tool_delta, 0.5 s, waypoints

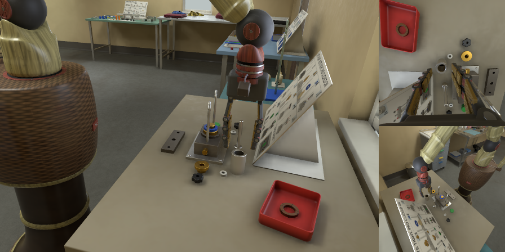R 145 362 657, 0 100 0, -97 0 26, 56. Base. Camera 1263, 1 44 90, 100 -3 0

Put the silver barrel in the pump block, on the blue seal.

R499500543 B500500500
